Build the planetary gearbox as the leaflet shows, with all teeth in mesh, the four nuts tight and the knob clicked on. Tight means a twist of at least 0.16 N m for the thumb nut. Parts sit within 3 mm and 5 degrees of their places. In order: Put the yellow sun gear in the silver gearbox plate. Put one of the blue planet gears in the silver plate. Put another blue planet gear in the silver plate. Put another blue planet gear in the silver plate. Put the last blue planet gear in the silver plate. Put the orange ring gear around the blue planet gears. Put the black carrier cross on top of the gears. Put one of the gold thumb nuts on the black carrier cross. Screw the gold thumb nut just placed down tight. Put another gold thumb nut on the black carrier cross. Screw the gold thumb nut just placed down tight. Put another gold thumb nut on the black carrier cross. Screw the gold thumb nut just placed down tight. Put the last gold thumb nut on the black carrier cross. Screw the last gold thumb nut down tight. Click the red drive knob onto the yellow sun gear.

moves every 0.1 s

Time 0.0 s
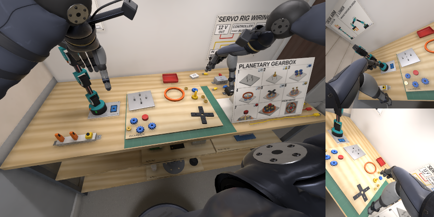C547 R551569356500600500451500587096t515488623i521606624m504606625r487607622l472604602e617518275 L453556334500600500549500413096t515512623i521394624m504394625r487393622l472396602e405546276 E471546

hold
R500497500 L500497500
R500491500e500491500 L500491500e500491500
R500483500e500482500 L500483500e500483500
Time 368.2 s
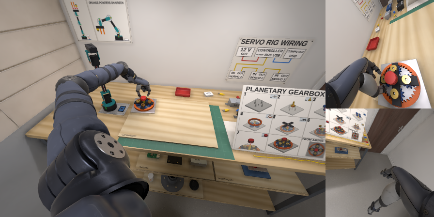C540 R632572194500600500579500562096t515488623i521606624m504606625r487607622l472604602e563522117 L469622425500600499410500457020t515478624i516428626m506457574r490460566l479461559e422561344 E552540

L500507500t500498500i500502500
L500513500t500493499i500508499m500500499
L500511500t500498500i500502500m500499500
Lt500491498i500510498m500500499r500500499l500500499
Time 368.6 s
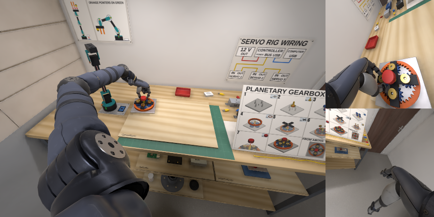C540 R632572194500600500579500562096t515488623i521606624m504606625r487607622l472604602e563521116 L468625425500600499410500457014t515474624i516432625m506457574r490460566l479461559e423562344 E552540

Lt499502500i499498500m500500501r500500501l500499500
hold
Lt500500501i500497501r500500501l500500501
L501499499i500499501
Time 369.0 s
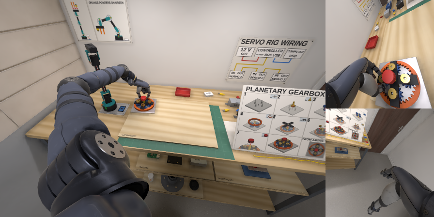C540 R632572194500600500579500562096t515488623i521606624m504606625r487607622l472604602e563521117 L469625425500600499410500457014t515473624i515432625m506457575r490460566l479461560e423562344 E552540

L501499498i500499500
Lt500496500
Lt500496500
Lt500496500
Lt501494498i501507498m500500499r500500499l500500499
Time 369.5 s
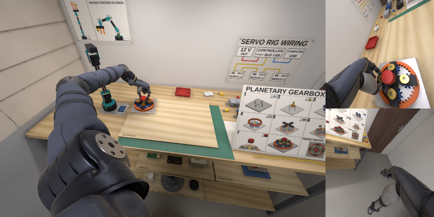C540 R632572194500600500579500562096t515488623i521606624m504606625r487607622l472604602e563521117 L469625425500600499410500457011t515470625i515431625m506457575r490460566l478461560e422561344 E552540

Lt502480492i503522493m500500497r500500497l501500498
L500500500500502500500t504467485i505533486l501500497
L500499501500510500500t504465483i505531485m500500497r500500497
L500499502500520500500i505531485m500500497r500500497l501500497
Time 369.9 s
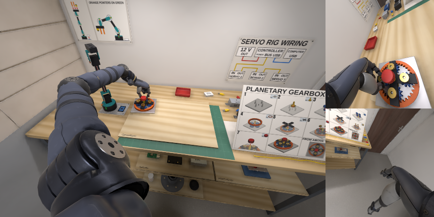C540 R632572194500600500579500562096t515488623i521606624m504606625r487607622l472604602e563521117 L468625425500600499409500460005t516467623i517437624m506457572r490460564l479461557e424563345 E552540

L500500502500525500500i505531485m500500497r500500497
L501500501500525499500m500500497r500500497l500500498
L501500500500516500500t499467483m500500497r500500497l500500498
hold
